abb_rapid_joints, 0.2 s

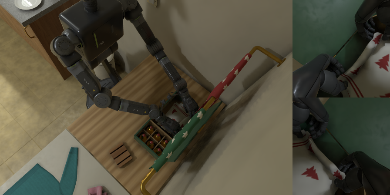R joints 48 4 -58 46 1 -29 43, 666 -22 820, 35 0 -94, 90 30 33, 25, tips 15 27 125, 21 66 125, 4 67 125, -13 67 121, -28 68 109. L joints 38 9 -29 53 16 -29 3, 669 139 818, 34 0 -94, -90 29 -33, 24, tips 15 -27 125, 21 -66 125, 4 -66 126, -13 -67 122, -28 -68 109. Torso joints 381. Base. Camera 691 -448 2052, -23 35 -91, 75 66 7
T_ROB_R: MoveAbsJ [47.8,3.6,-58.0,45.8,1.0,-29.4,42.9], vmax, fine, tool0;
T_ROB_R: g_MoveTo 24.6;
T_ROB_R: Set_thumb [14.9,26.7,124.7];
T_ROB_R: Set_index [21.0,66.2,125.2];
T_ROB_R: Set_middle [4.4,66.6,125.0];
T_ROB_R: Set_ring [-12.7,66.8,121.5];
T_ROB_R: Set_little [-27.9,68.4,109.0];
T_ROB_L: MoveAbsJ [37.6,9.0,-29.1,53.4,15.9,-28.8,2.9], vmax, fine, tool0;
T_ROB_L: g_MoveTo 24.2;
T_ROB_L: Set_thumb [14.8,-27.2,124.5];
T_ROB_L: Set_index [20.7,-66.2,125.3];
T_ROB_L: Set_middle [3.9,-66.5,125.5];
T_ROB_L: Set_ring [-12.6,-66.8,121.6];
T_ROB_L: Set_little [-27.9,-68.3,109.2];
Set_torso [380.9];
Set_base [0.0,0.0,0.0];

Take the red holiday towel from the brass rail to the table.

T_ROB_R: MoveAbsJ [48.1,4.9,-58.0,49.2,2.7,-31.9,41.8], vmax, fine, tool0;
T_ROB_R: g_MoveTo 24.5;
T_ROB_R: Set_thumb [15.0,26.9,124.7];
T_ROB_R: Set_index [21.3,66.5,125.1];
T_ROB_R: Set_middle [4.4,66.4,125.1];
T_ROB_R: Set_ring [-12.6,67.0,121.3];
T_ROB_R: Set_little [-28.1,67.6,109.2];
T_ROB_L: MoveAbsJ [37.2,9.6,-28.7,56.8,14.7,-31.4,3.6], vmax, fine, tool0;
T_ROB_L: g_MoveTo 24.3;
T_ROB_L: Set_thumb [14.8,-26.9,124.3];
T_ROB_L: Set_index [20.6,-66.5,125.5];
T_ROB_L: Set_middle [3.9,-66.6,125.5];
T_ROB_L: Set_ring [-12.5,-67.1,121.5];
T_ROB_L: Set_little [-27.9,-68.4,109.2];
Set_base [0.1,0.1,0.0];
